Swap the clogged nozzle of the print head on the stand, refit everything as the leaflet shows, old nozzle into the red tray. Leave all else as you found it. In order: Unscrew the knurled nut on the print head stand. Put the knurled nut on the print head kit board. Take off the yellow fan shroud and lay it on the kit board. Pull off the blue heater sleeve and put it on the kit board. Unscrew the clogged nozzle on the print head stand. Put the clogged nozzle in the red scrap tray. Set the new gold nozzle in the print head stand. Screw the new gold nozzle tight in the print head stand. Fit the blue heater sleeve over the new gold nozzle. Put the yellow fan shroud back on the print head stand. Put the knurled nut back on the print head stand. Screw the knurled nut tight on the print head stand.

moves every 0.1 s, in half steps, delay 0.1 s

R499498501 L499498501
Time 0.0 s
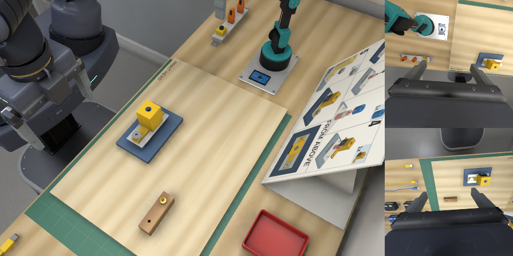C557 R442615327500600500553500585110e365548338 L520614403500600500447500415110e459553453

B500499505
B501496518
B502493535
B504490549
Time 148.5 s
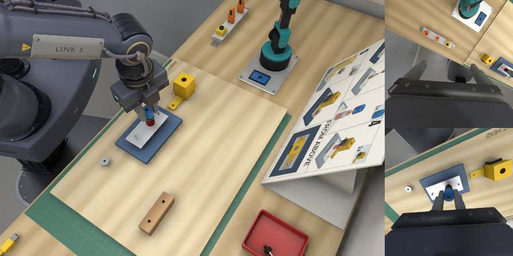C557 R471656359500600502574498567024e414557320 L515614444500600500481500402110e440553468

hold
R499502499
R499506499
R499510499
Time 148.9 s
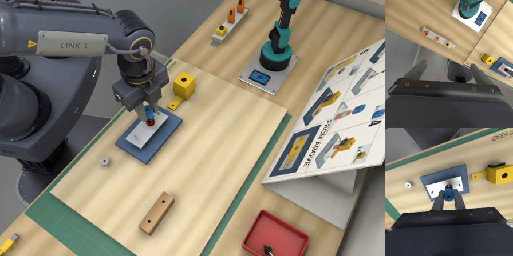C557 R471656359500600501571500571024e415557320 L515614444500600500480500402110e440553468

R497510500
R497506500499500499500
hold
hold
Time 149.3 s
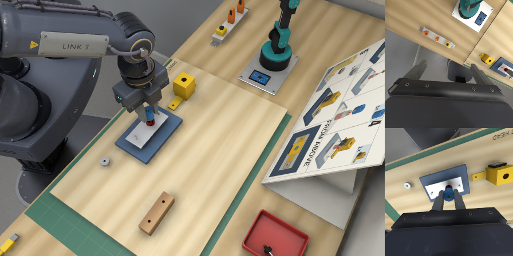C557 R471657359500600500571500571024e416557320 L515614444500600500481500402110e440553468

R499506499500500500534
hold
hold
hold
R497500500
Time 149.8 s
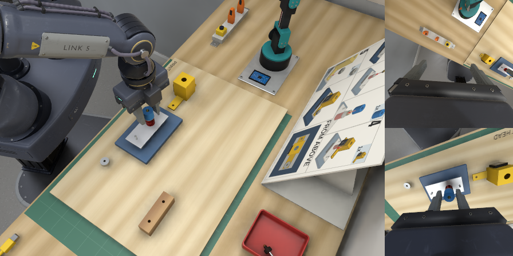C557 R471658359500600500571500571042e416558320 L515614444500600500480500402110e440553468

hold
hold
hold
R500492500
R500478500
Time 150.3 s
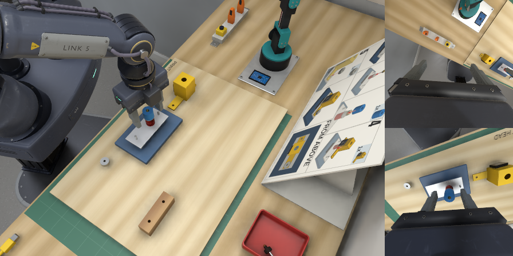C557 R471658359500600500571500571058e416558320 L515614444500600500480500402110e440553468

R499464501
R499456504
R509460517500498500500
R523476536500496500500
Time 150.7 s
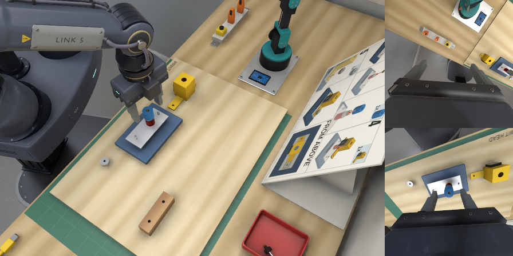C557 R471651359500600500571500571058e413556321 L515614444500600500480500402110e440553468

R536492557500492500500
R546498573500488500500
R552502584500486500500e578532534
R554504585500486500500
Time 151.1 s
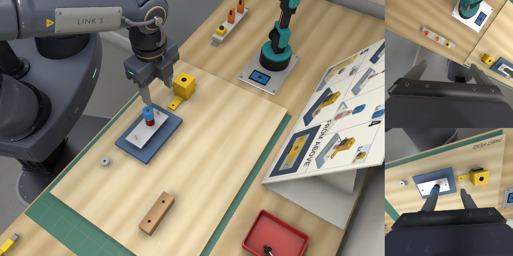C557 R478648370500600500567500575058e422558325 L515614444500600500481500402110e440553468

R549514576501486499500
R541530562500488497500
R526540542500492500500
R513538524500494500500
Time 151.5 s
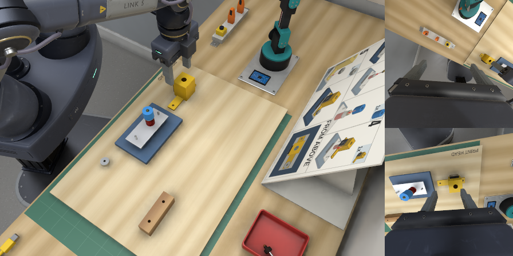C557 R489652386500600500559500581058e437566334 L515614444500600500480500402110e440553468

R504526507
hold
R499502499501500499500
hold
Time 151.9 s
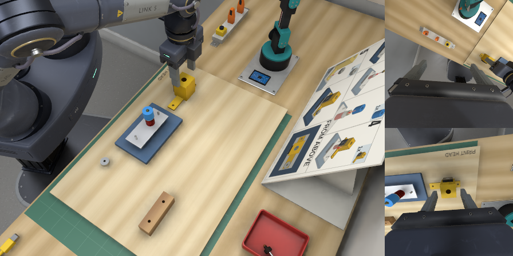C557 R491657389499600500557500582058e441569337 L515614444500600500480500402110e440553468

hold
R497508497
R497518497
R499528499
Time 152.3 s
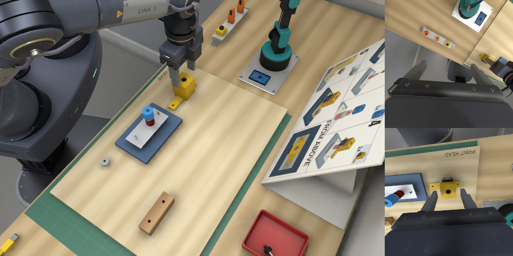C557 R491658389500600500557500582058e441569337 L515614444500600500481500402110e440553468

R500530500
R500526500
R497518500
R497510500
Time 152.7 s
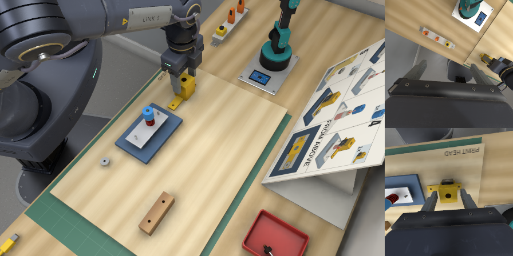C557 R491664389500600500557500582058e443571338 L515614444500600500481500402110e440553468

R499502499
hold
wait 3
R497498500
R497496500
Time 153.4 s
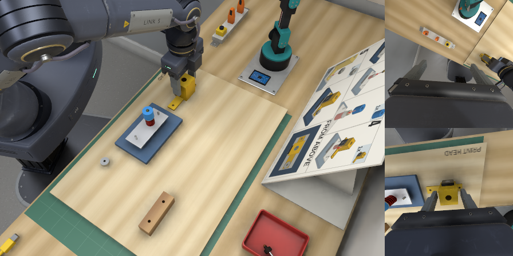C557 R491666389500600500557500582058e444571338 L515614444500600500481500402110e440553468

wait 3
R499500499500500500460
R499500499500500500460
R497498500500500500460
R497498500
hold
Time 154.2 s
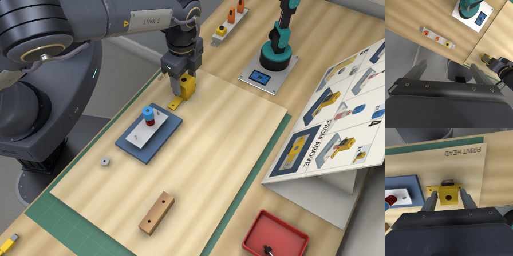C557 R491665389500600500557500582057e443571338 L515614444500600500481500402110e440553468

R499500499500500500460
R499500499500500500490
R499500499500500500490
R499492499499500499490e501502496
R499478499
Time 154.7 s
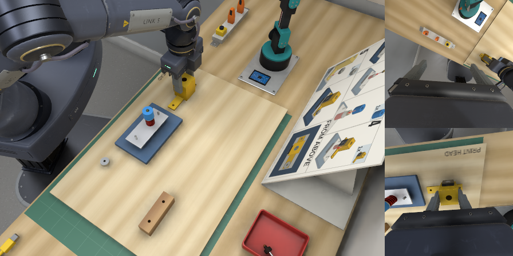C557 R491665389500600501557500582041e443571338 L515614444500600500481500402110e440553468

R497454500
R497430500
R497412494
R490406485
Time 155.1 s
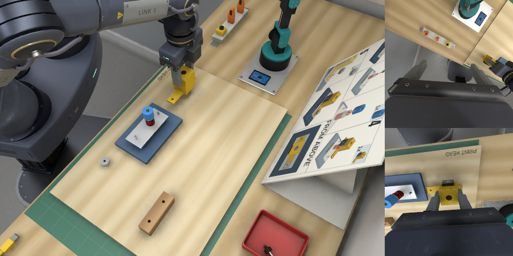C557 R491656389500600500557500582041e440568337 L515614444500600500480500402110e440553468

R477416466
R461448445e448474458
R451474427
R445492419
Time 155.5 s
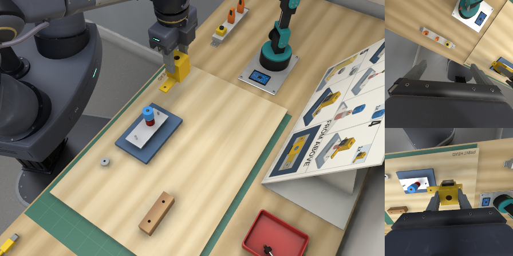C557 R487640382501600500557500583041e430561331 L515614445500600500480500402110e440553468

R444498417
R446500423
R454502436
R465504455
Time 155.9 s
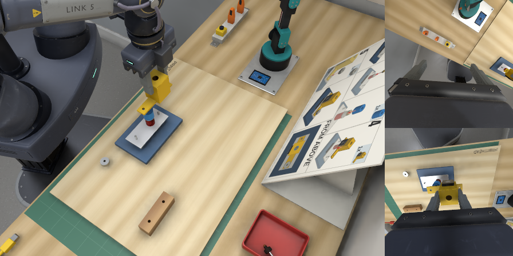C557 R477639367501600500557500582041e414556322 L515614444500600500480500402110e440553468

R481504476
R493502490
hold
R497500500
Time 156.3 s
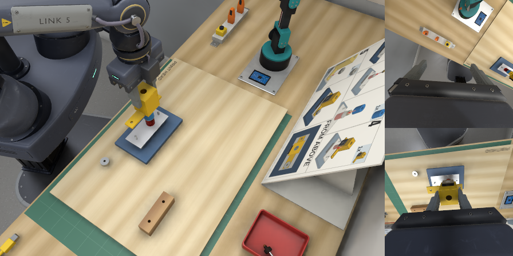C557 R471640359500600500557500582041e408554321 L515614444500600500481500402110e440553468

hold
R497502500
R497512500
R496526501
R497542500
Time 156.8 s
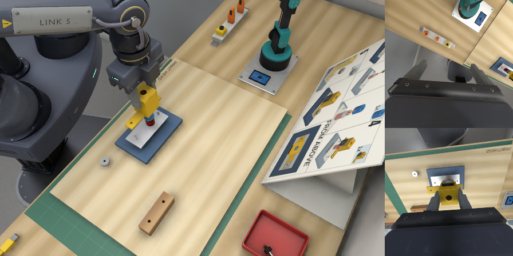C557 R471642359500600500557500582041e408554321 L515614444500600500480500402110e440553468

R499546501
R499536501
R497522500
R499510499500498500500
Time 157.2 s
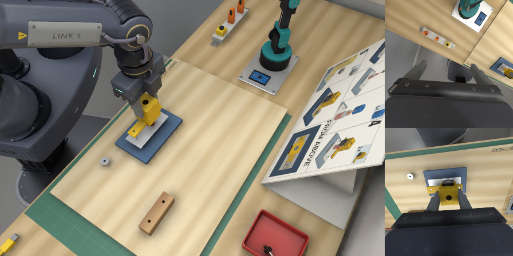C557 R471651359500600500557500582041e413556320 L515614444500600500480500402110e440553468

hold
hold
hold
R499502501
R499506501500502500500
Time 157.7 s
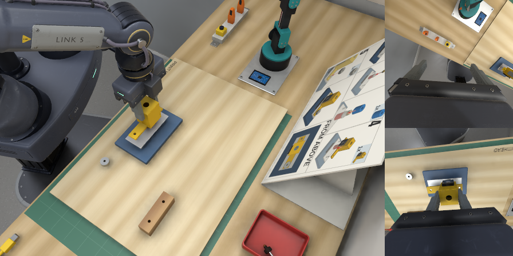C557 R471652359500600500556500583041e413556320 L515614444500600500480500402110e440553468

R497508500
R497508500
R499508499
R499506499
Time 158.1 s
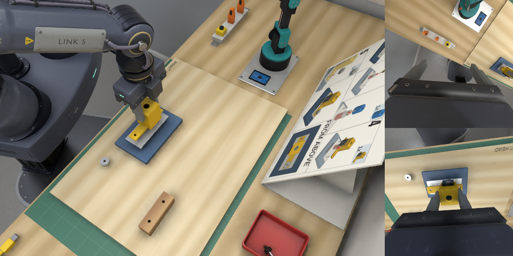C557 R471654359500600500557500582041e414557320 L515614444500600500481500402110e440553468

R497504500
hold
hold
hold
